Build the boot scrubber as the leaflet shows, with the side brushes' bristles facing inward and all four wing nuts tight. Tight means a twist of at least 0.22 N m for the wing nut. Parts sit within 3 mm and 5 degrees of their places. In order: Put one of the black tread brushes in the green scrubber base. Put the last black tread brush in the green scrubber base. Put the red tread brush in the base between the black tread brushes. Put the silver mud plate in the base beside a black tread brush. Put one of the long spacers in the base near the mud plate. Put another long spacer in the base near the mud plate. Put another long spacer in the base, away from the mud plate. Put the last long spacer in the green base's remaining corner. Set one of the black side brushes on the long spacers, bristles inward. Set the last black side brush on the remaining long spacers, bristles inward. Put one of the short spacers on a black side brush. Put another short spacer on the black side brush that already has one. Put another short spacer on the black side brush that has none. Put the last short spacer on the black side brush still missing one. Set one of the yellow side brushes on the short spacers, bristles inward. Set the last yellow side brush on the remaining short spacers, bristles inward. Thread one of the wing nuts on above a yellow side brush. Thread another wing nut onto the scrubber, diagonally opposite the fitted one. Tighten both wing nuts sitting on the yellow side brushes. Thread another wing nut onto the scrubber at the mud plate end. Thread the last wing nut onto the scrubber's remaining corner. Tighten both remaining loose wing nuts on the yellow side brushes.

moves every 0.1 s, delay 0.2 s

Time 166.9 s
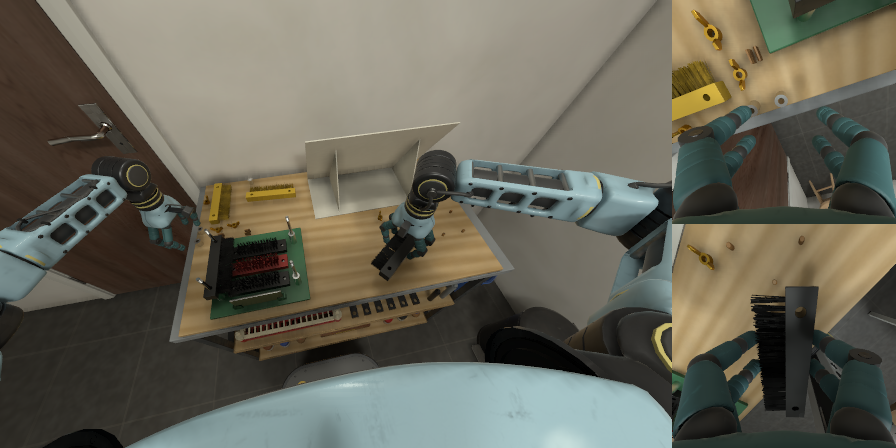C554 R536618323498600501578502438050t518467631i519533631m481533631r481467631e607556293 L390632337500600500484500401067t519541631i519458631m481459631r481541631e385568261 E489554

R405471500500468502500e414491544
R405471500500468502500
R406470499500468502500
R407471499501468502500
R407473500501468502500
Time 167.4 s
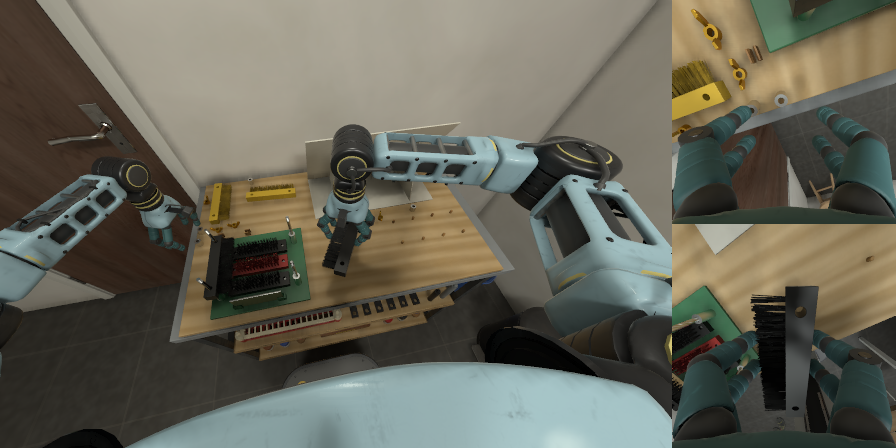C554 R500608324498600499597502476050t518467631i519533631m481533631r481467631e577555313 L390632337500600500484500401067t519541631i519458631m481459631r481541631e385568261 E489554

R418484500501471502500
R437502499501478502500
R459516499501485502500
R480521499
R492517500
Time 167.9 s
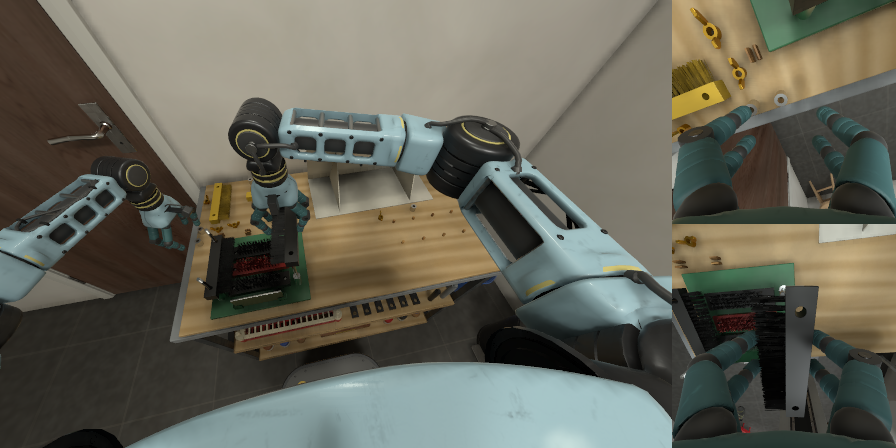C554 R467599324498600498599503516050t518467631i519533631m481533631r481467631e545550316 L390632337500600500484500401067t519541631i519458631m481459631r481541631e385568261 E489554

R499511501
hold
R501502500
hold
hold
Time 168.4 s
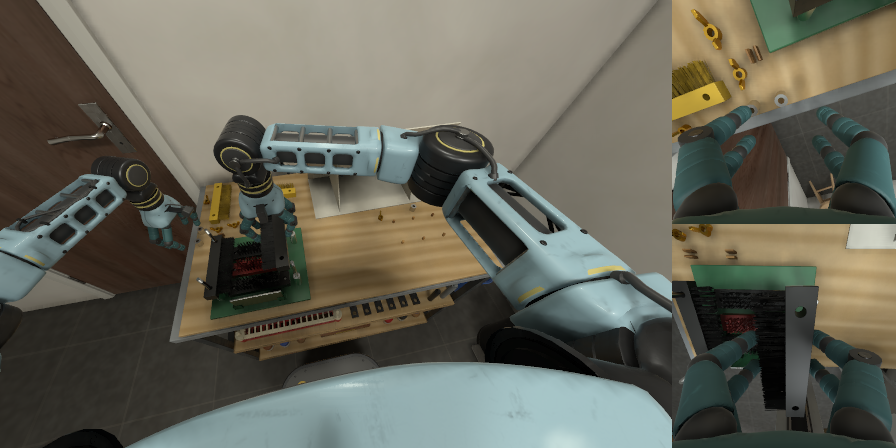C554 R461606323496600498597504523050t518467631i519533631m481533631r481467631e539553315 L390632337500600500484500401067t519541631i519458631m481459631r481541631e385568261 E489554

hold
hold
R503499499
hold
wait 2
R502499500
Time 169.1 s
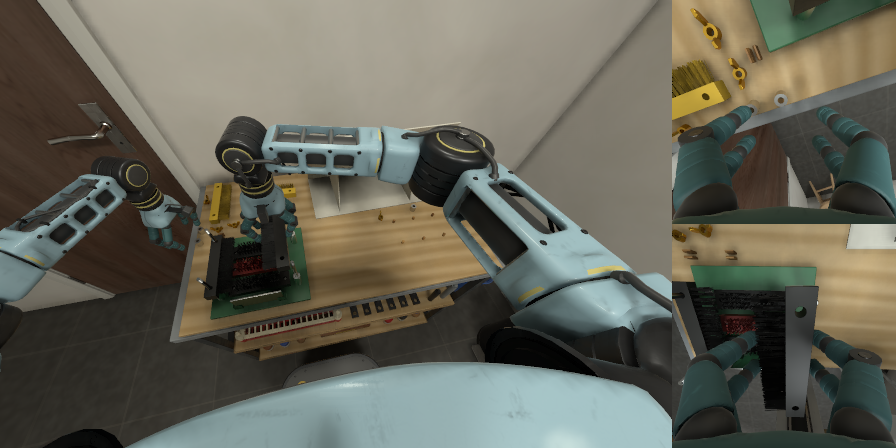C554 R462606324496600499597504523050t518467631i519533631m481533631r481467631e540553315 L390632337500600500484500401067t519541631i519458631m481459631r481541631e385568261 E489554

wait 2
L502498498500490500500t500487501i500513501m500513501r500488500
L503496497500479500500
L504494495500461500500t500488500i500512500m500512500r500488500
L505493493501448500500t500496500i500508500m500507500r500492500e496498495
L505494493501442500500t500492498i500512498m500512498r500488498
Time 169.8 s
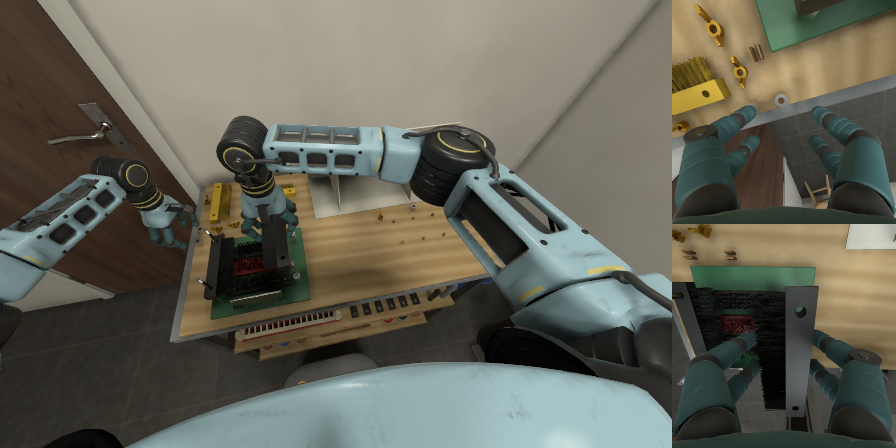C554 R462606324496600499597504523050t518467631i519533631m481533631r481467631e540553315 L390631337500600500492500400050t519533632i519466632m481467631r481534631e385568261 E489554

L504497493501445500500t500495500i500505500m500505500r500495500
L503502494500458500500t500492498i500511497m500511497r500489497
L503506496500472500500t500483495i500524491m500524491r500476491
L502506497500485500500t500500501i500499501m500499501r500501501
L501504498500493500500t500505502i500493502
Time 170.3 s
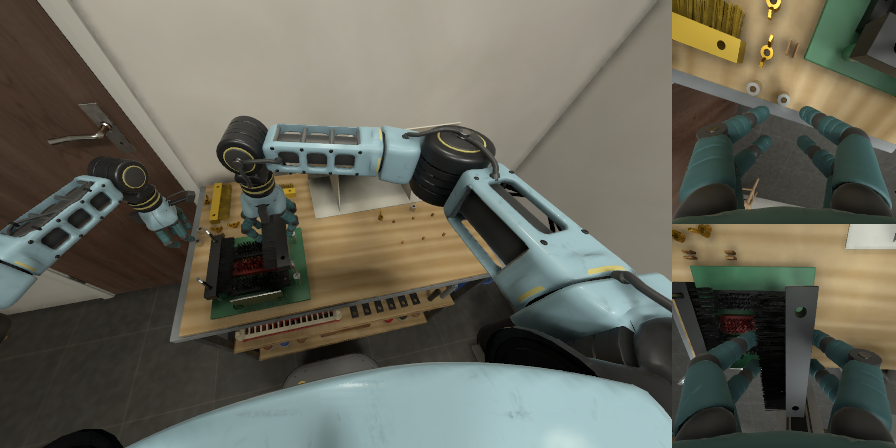C554 R462606324496600499597504523050t518467631i519533631m481533631r481467631e540553315 L392630335500600501555501417029t519523631i519478631m481478630r481522631e384568259 E489554

hold
hold
L501499499t500501500
Lr500501500
Lm500499500
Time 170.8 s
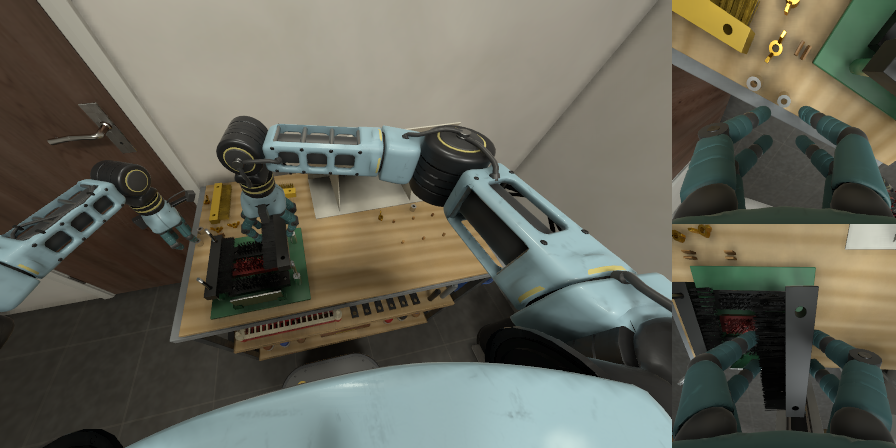C554 R462606324496600499597504523050t518467631i519533631m481533631r481467631e540553315 L392632334500600500566500425029t519523631i519478631m481478631r481522631e384569258 E489554

hold
L502498499
L503497499
hold
L502498499
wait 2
L501505498500495500500
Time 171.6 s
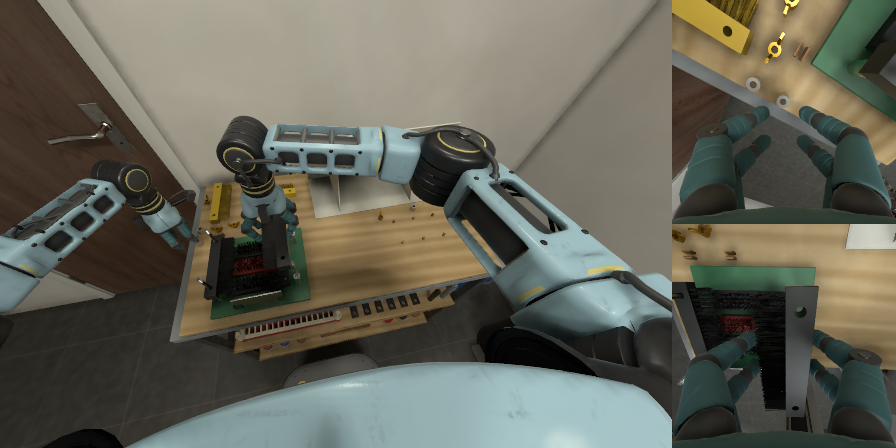C554 R462606324496600499597504523050t518467631i519533631m481533631r481467631e540553315 L392631334500600500566500425030t519523631i519477631m481477631r481523631e384569258 E489554

L501510498500490500500
L501518497500486500500
L501522497500485500500
L501524498500489500500
L501522499
L501517499
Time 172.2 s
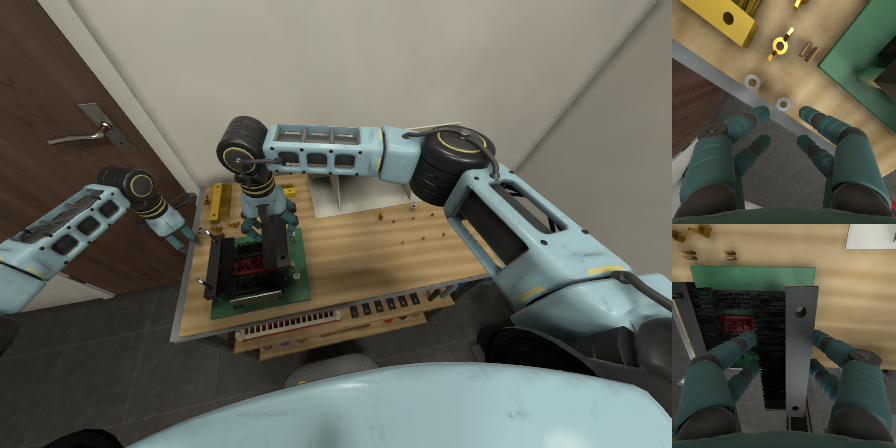C554 R462606324496600499597504523050t518467631i519533631m481533631r481467631e540553315 L392636334500600500574500433030t519523631i519477631m481477631r481523631e384570258 E489554

L501512499
hold
hold
hold
L501500499
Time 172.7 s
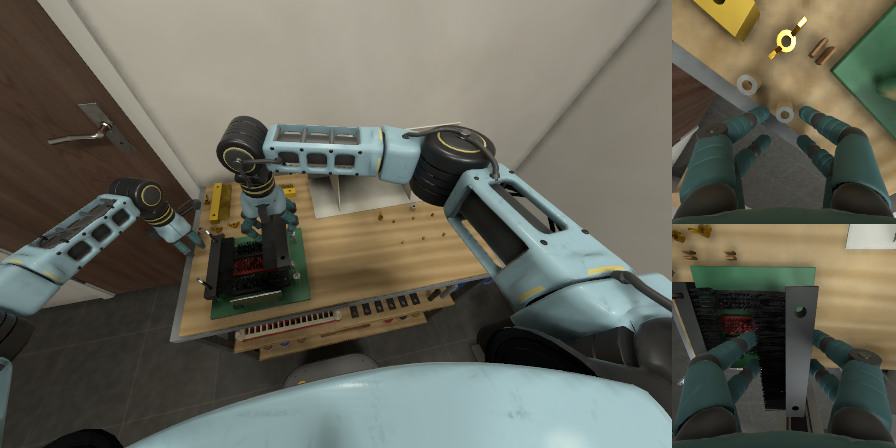C554 R462606324496600499597504523050t518467631i519533631m481533631r481467631e540553315 L392643334500600500578500437030t519523631i519477631m481477631r481523631e386573259 E489554

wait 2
Lt500495500i500510500m500506500r500494500
hold
Lt500495500i500504500
Lt500495500i500504500m500506500r500494500
Lt500495500r500495500
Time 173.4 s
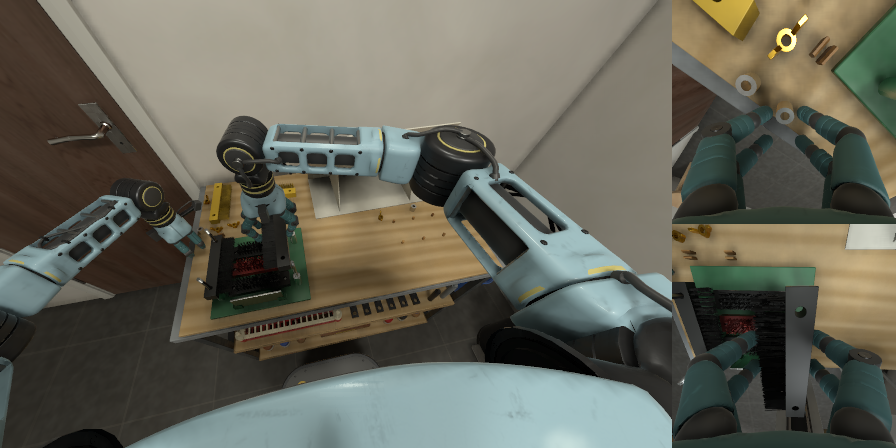C554 R462606324496600499597504523050t518467631i519533631m481533631r481467631e540553315 L392643334500600500578500437021t519520631i519483631m481481631r481520631e386573259 E489554

Lt500497499i500505499m500505499r500496499
Lt500493498i500512496m500511496r500489496
Lt500489495i500519492m500517492r500484492
Lt500488495i500520491m500516492r500484492
Lt500487495i500520491m500512494r500488494
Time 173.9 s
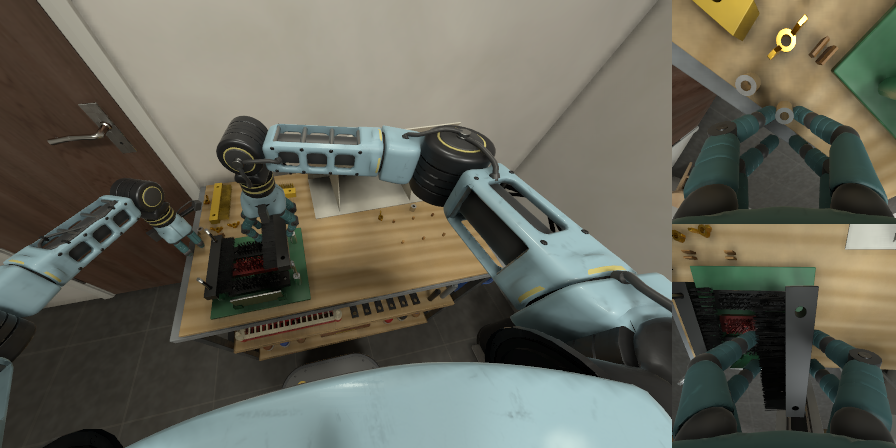C554 R462606324496600499597504523050t518467631i519533631m481533631r481467631e540553315 L392643334500600500578500437013t519515631i519486631m481488630r481512630e386573259 E489554

L502499499
L502498499
hold
L502497499
L501497499
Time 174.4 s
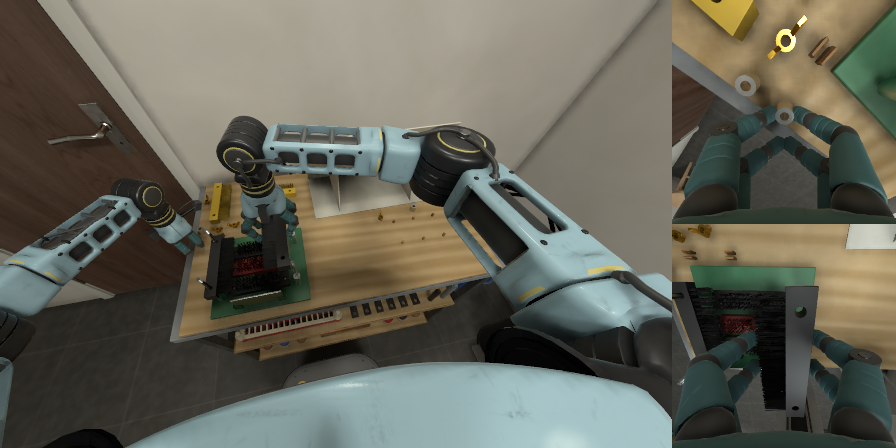C554 R462606324496600499597504523050t518467631i519533631m481533631r481467631e540553315 L392643334500600500578500437011t519514630i519487631m481495628r481506628e386573259 E489554

L501497499
hold
hold
Lt500489496m500510496r500490496
hold
hold
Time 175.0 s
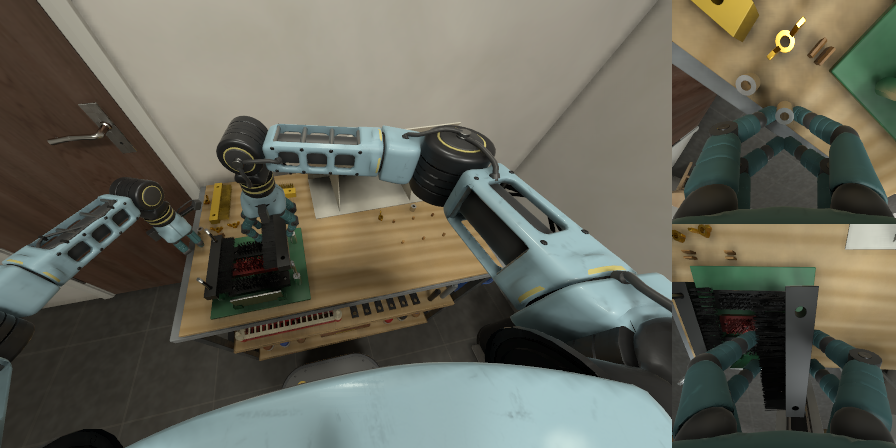C554 R462606324496600499597504523050t518467631i519533631m481533631r481467631e540553315 L392643334500600500578500437011t519514630i519487631m481495628r481506628e386573258 E489554

L501494499t500489496i500517493m500508496r500492496
L501489499t500490496i500516493m500507496r500493496
L501481499t500491497i500515494m500506497r500494497
L501477499i500514494m500505497
L501478499t500492497
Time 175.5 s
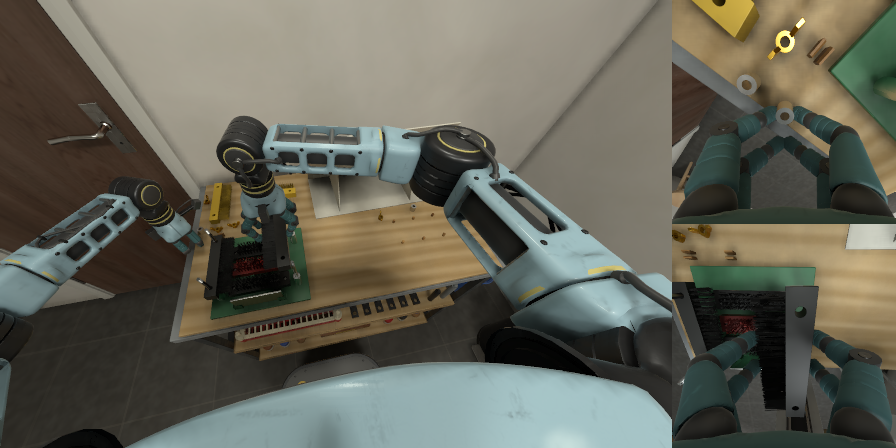C554 R462606324496600499597504523050t518467631i519533631m481533631r481467631e540553315 L392641334500600500578500437011t519514631i519487631m481494628r481506628e385573258 E489554

L501483499r500495498
L501489499m500505498
hold
hold
hold
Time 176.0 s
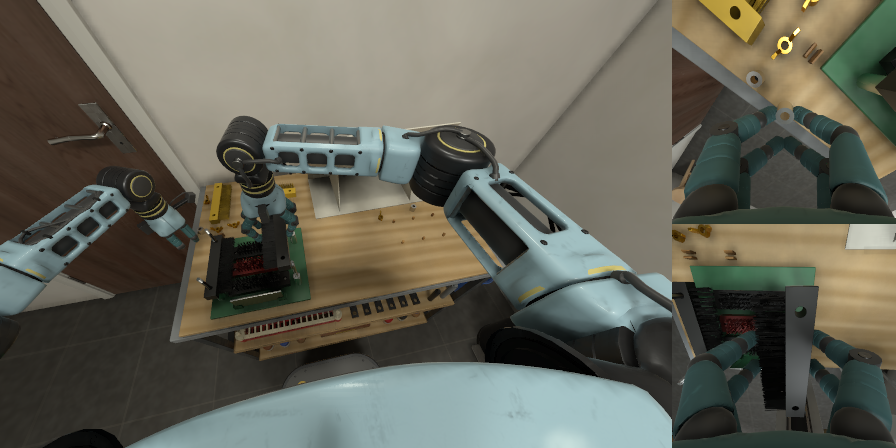C554 R462606324496600499597504523050t518467631i519533631m481533631r481467631e540553315 L392635334500600500578500437011t519515631i519487631m481494628r481506628e384570258 E489554

hold
R498496498
R495494497500501500500
R491495496499502500500
R490498495
R492502496
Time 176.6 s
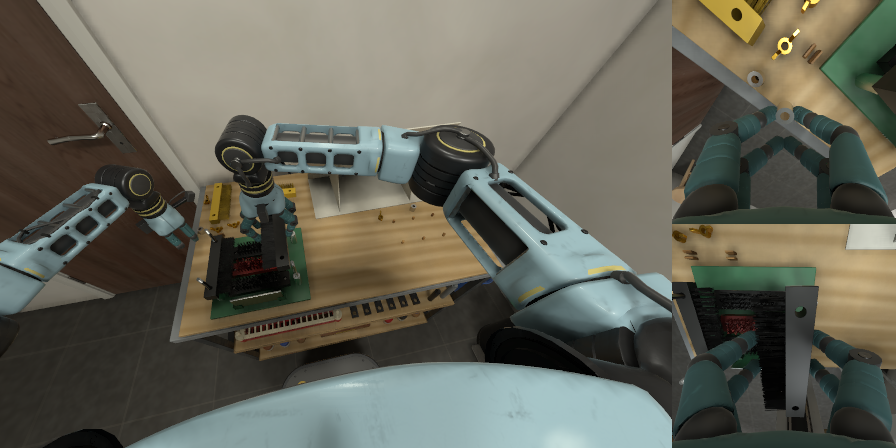C554 R461605324496600499597504522050t518467631i519533631m481533631r481467631e539553315 L392634334500600500578500437011t519515631i519487631m481494628r481506628e384570258 E489554

R496503497
R499503498
hold
hold
hold
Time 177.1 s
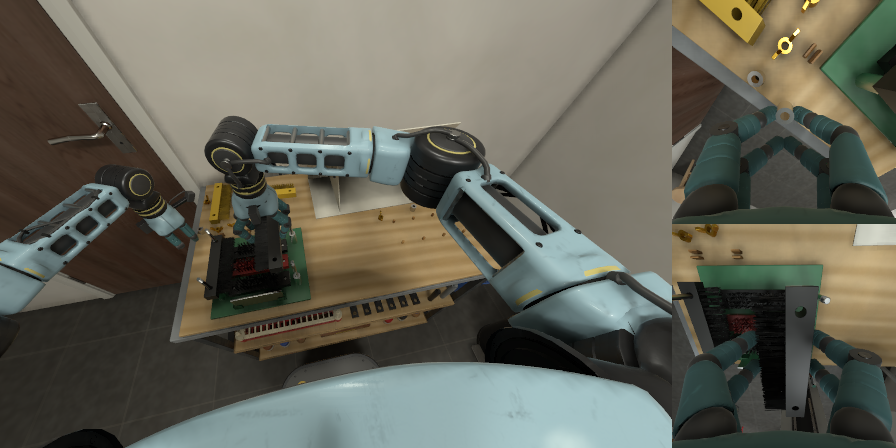C554 R458605323496600498598504521050t518467631i519533631m481533631r481467631e536553314 L392634334500600500578500437011t519515631i519487631m481494628r481506628e384570258 E489554

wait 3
R503499500
R505499501
R507499501
R508499502500501500500
R509499502500501499500
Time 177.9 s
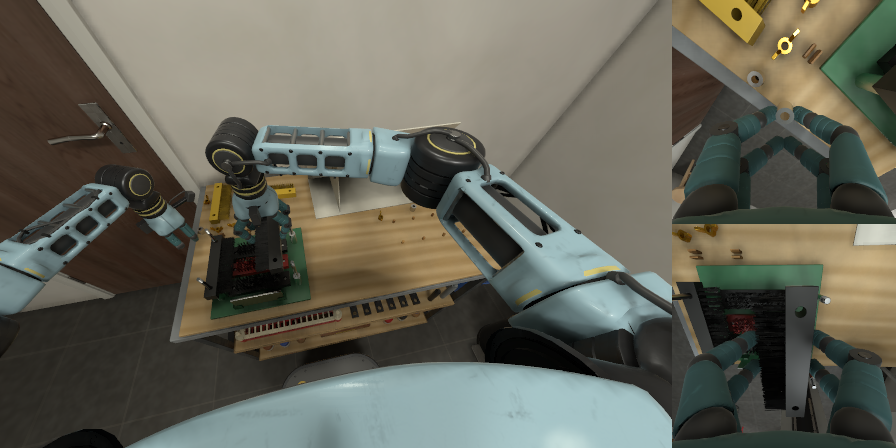C554 R458606323496600498598504521050t518467631i519533631m481533631r481467631e537553314 L392634334500600500578500437011t519515631i519487631m481494628r481506628e384570258 E489554

R509500502
R509500502
R509500501500500499500
R509500501
R508499501500500499500
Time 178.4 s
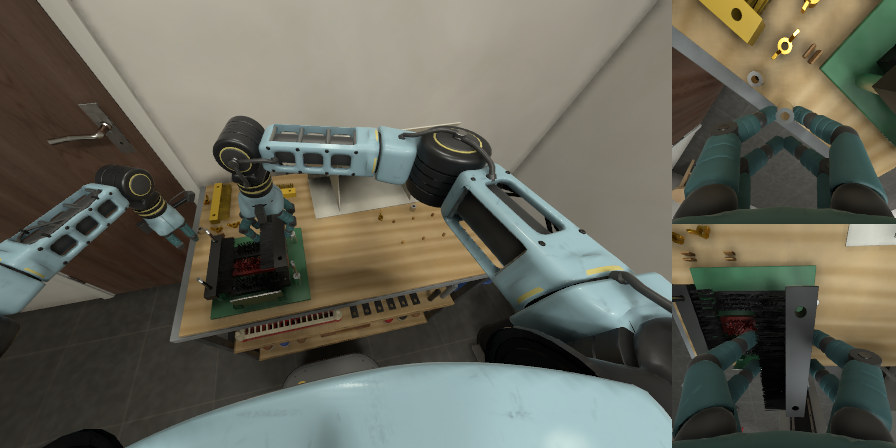C554 R461606324497600498598503520050t518467631i519533631m481533631r481467631e539553315 L392634334500600500578500437011t519515631i519487631m481494628r481506628e384570258 E489554

R508499502
R509499502500500499500
R509500502
R508501501
R505503501
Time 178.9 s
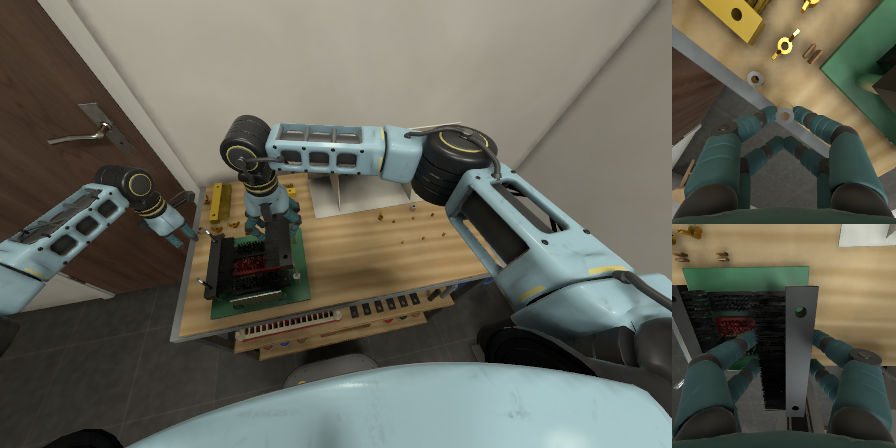C554 R464606325498600498598502520050t518467631i519533631m481533631r481467631e541553315 L392634334500600500578500437011t519515631i519487631m481494628r481506628e384570258 E489554

R503505500
R502506500
R501507500
R501507500
R501506500
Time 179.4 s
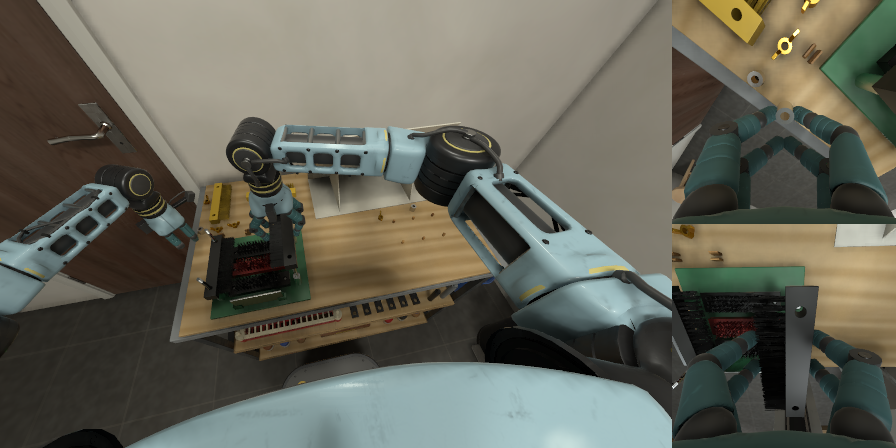C554 R466608325499600498598502520050t518467631i519533631m481533631r481467631e542554315 L392634334500600500578500437011t519515631i519487631m481494628r481506628e384570258 E489554

hold
R501502499
hold
hold
hold
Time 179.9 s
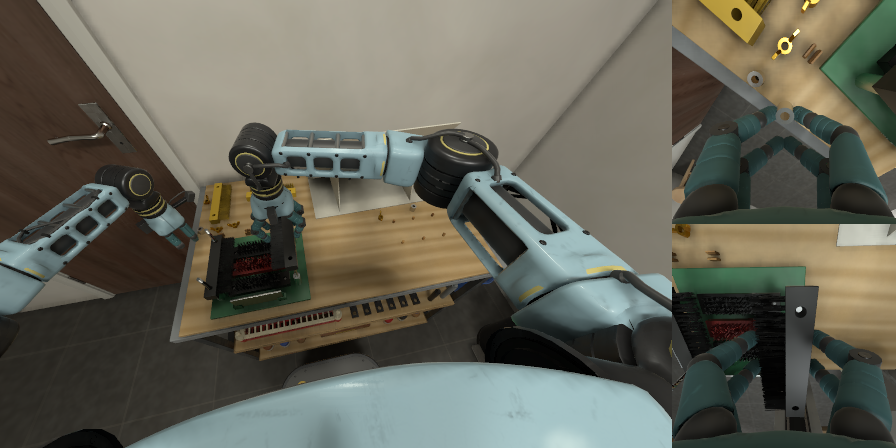C554 R466610326499600498598502520050t518467631i519533631m481533631r481467631e542555315 L392634334500600500578500437011t519515631i519487631m481494628r481506628e384570258 E489554

hold
R501500499500500499500
R500502499500500498500
R500504499
R500505498
R501506498
R501506498t500512498i500478494m500478494
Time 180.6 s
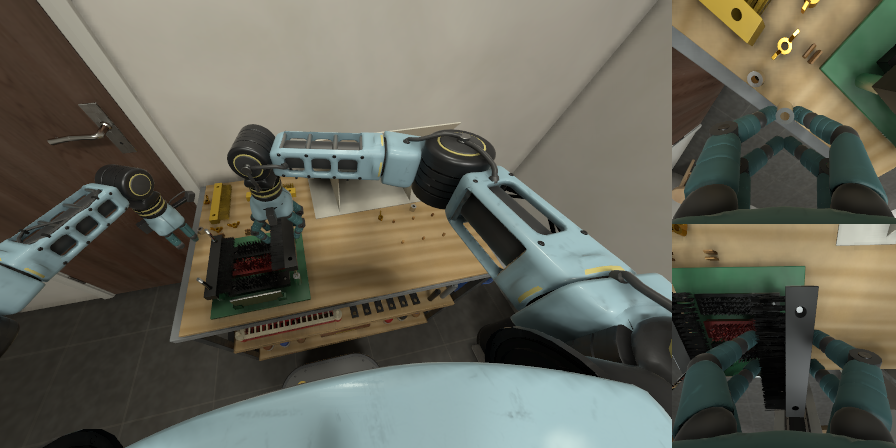C554 R465611326500600498598500520050t518467631i519533631m481533631r481467631e541555315 L392634334500600500578500437011t519515631i519487631m481494628r481506628e384570258 E489554

R501505499
hold
R500501499
hold
hold
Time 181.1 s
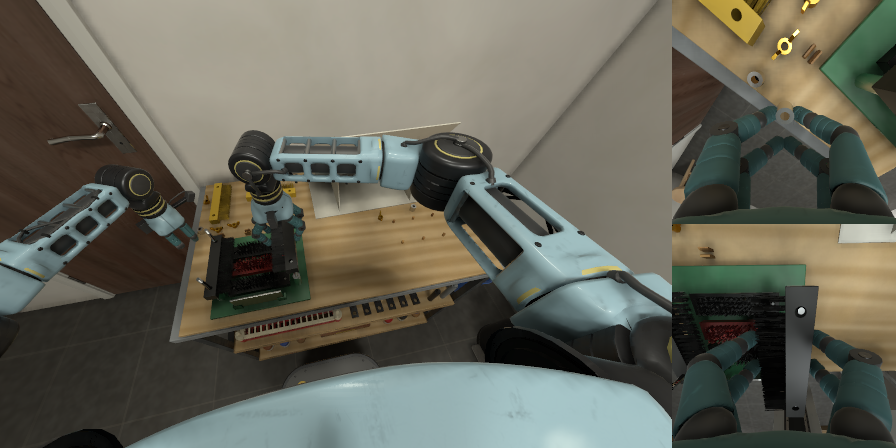C554 R465613325501600498598500520050t518467631i519533631m481533631r481467631e541556315 L392634334500600500578500437011t519515631i519487631m481494628r481506628e384570258 E489554

R501504499500500501500
R502510500500500503500
R502519499
R502526499
R502531498
R502532499500500501500
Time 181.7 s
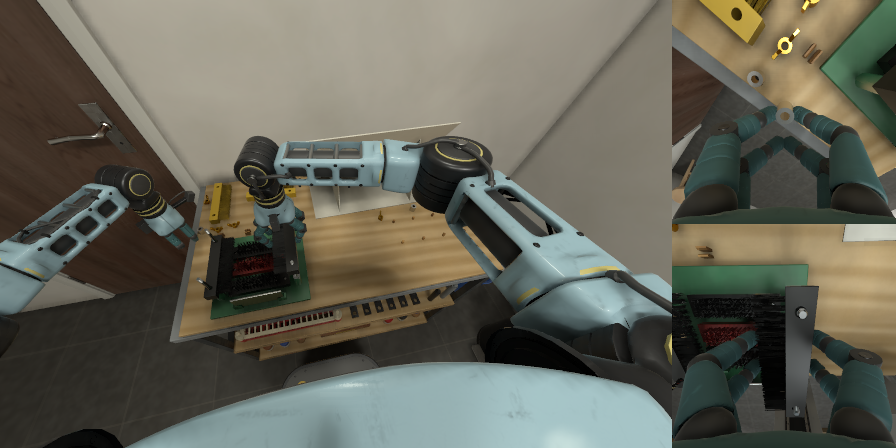C554 R465616325498600498598502520050t518467631i519533631m481533631r481467631e542557315 L392634334500600500578500437011t519515631i519487631m481494628r481506628e384570258 E489554

R502526499
R502519499
hold
hold
hold
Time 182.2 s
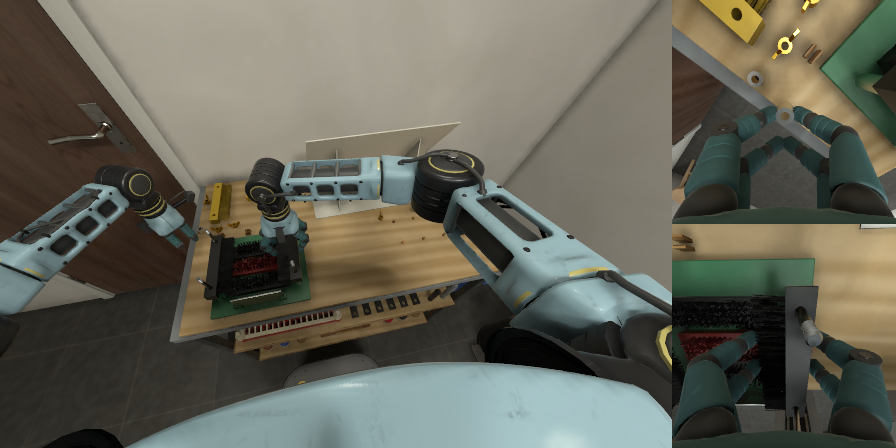C554 R466627325498600497598503520050t518467631i519533631m481533631r481467631e542562314 L392634334500600500578500437011t519515631i519487631m481494628r481506628e384570258 E489554

hold
hold
Rt500506499i500489498m500489498r500511498 L506493491500502500500
Rt500501500i500500501m500501500r500501500 L513485481500505500500
R501499499t500498500i500502500m500502500r500498500 L523473466500510500500
Rt500496500i500504500m500504500r500496500 L531462453500514500500t500492498i500515494e479482466
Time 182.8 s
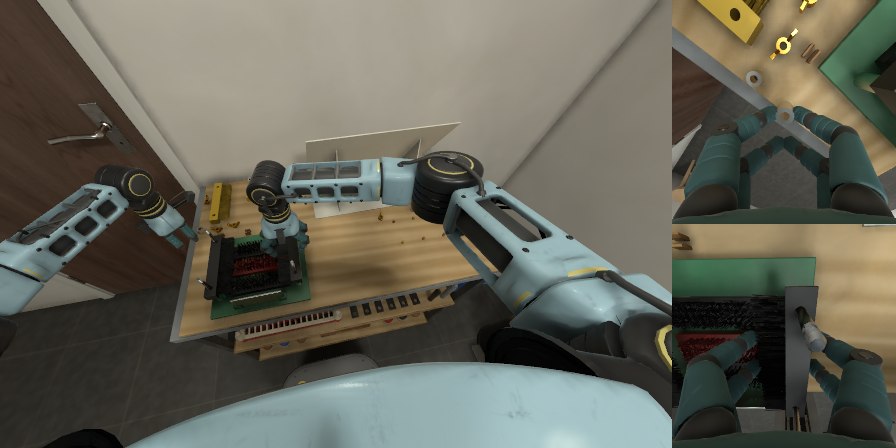C554 R466628325498600497598503520051t518466631i519533631m481533631r481466631e542563314 L393633333500600500577500437011t519515631i519487631m481494628r481506628e384570257 E489554

Rt500493500i500506499m500506500r500493500 L537455443500518500500
R501497499t500494500i500506500m500506500 L539452437499519500500
R501490500i500504500m500504500 L541452434499520500500t500492497i500513494r500496498
R504481500500502500500t500499500 L541452435498520500500t500493498i500511495m500503499r500498499
R517467499500510500500 L538458439498519500500t500495498i500509496m500501500r500499500
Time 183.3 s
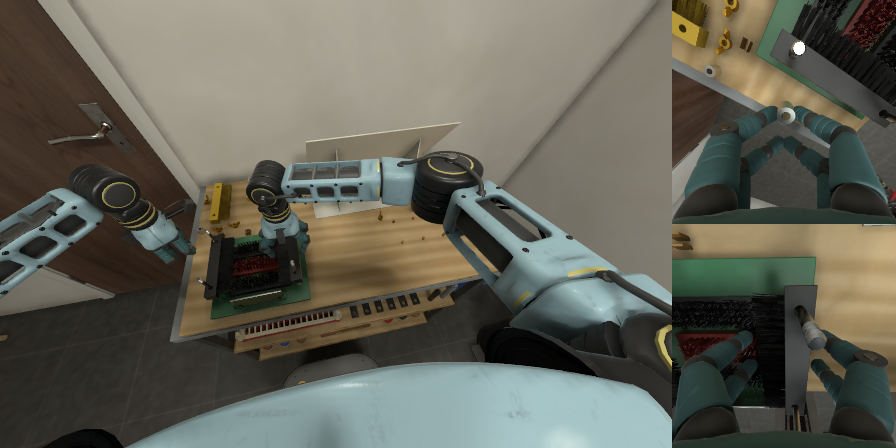C554 R466628325498600497598503520065t518459631i519540631m481540631r481460631e542563314 L405619315499600501563502423011t519515632i519488631m481494628r481506628e376564245 E489554

R534457498500521500500 L533466447498516499500m500500499r500500501
R557458497500535500500 L524481462498511499500t500496498i500508497m500499500
R574465497500546500500 L515494477
R586472496499553499500 L507501489t500493498i500510496m500503499r500497498
R591476496499557499500 L503503495499501500500t500491497i500513495m500506498r500494497
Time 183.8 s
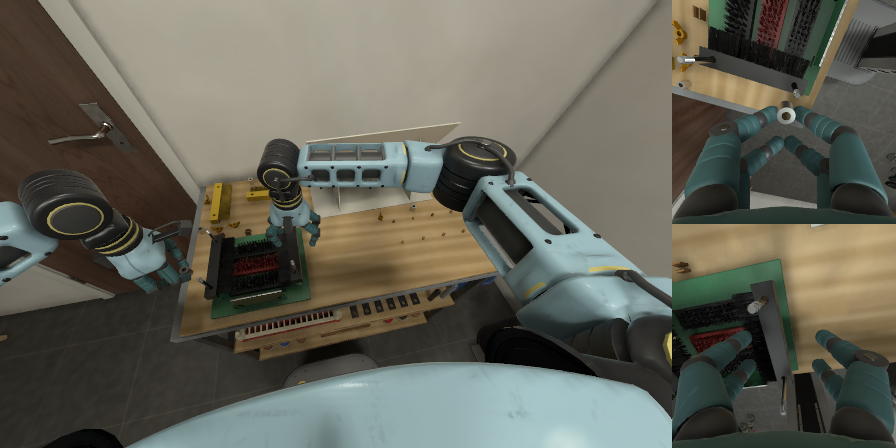C554 R476615325497600499600503497066t518459631i519541631m481541631r481459631e551558316 L417606295499600501546501411012t519516631i519488631m481493629r481507629e373557233 E489554

R593477495499559498500 Lt500490497
R593477494499559498500 L501500498i500514494m500506497
R594479493498559498500 Lt500492497i500513494
R594480494498559498500 Li500513495m500504498r500496498
R594481494498559498500 Lt500493498i500512495m500503499r500497498
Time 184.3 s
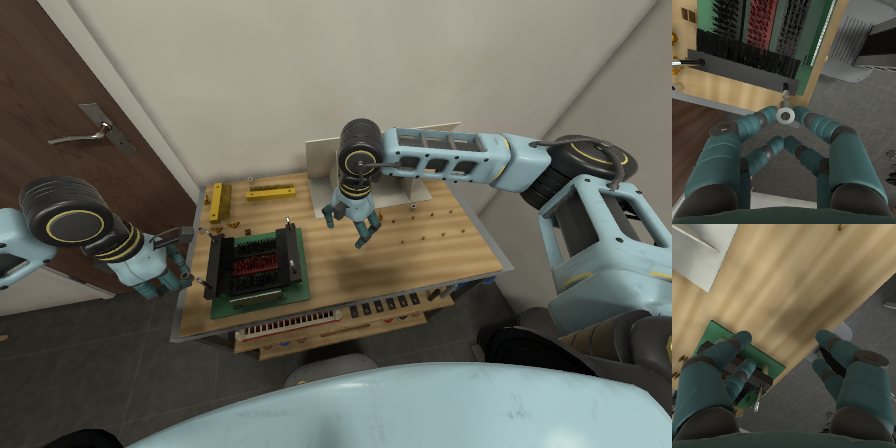C554 R509605325496600501572504430066t518459631i519541631m481541631r481459631e583554311 L418607293500600500544500410011t519515631i519487631m481494628r481506629e372556232 E489554

R594481495498559498500
R593480495498559499500
R592479495498558499500 Lm500503499
R584480496499554499500
R573482496499547498500 Lt500494498i500510496m500502499r500498499
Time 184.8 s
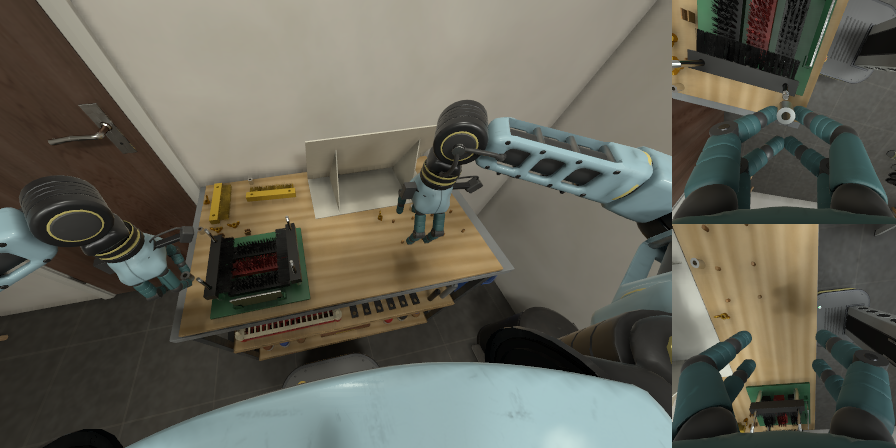C554 R545598324497600502503502400066t518459631i519541631m481541631r481459631e611550289 L418607293500600500544500410012t519515631i519488631m481494628r481507628e372556232 E489554

R555486496499536498500
R539490497499525498500
R523494498499515499500
hold
hold
